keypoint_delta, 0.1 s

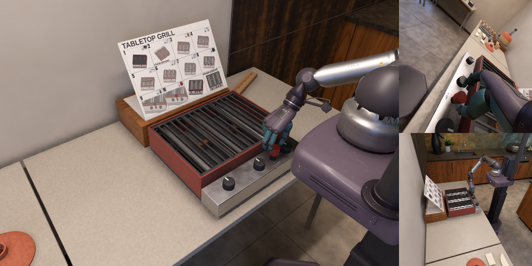R 263 693 781, -1 100 0, -81 0 -59, 43, tips 15 18 124, 23 76 125, 6 76 125, -10 40 66, -21 39 60. Base. Camera 833, 0 64 77, 100 -1 0

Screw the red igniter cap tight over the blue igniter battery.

R500466505507501506494501495t501495500i500505500m500505500r500500500l501501499 B500500500
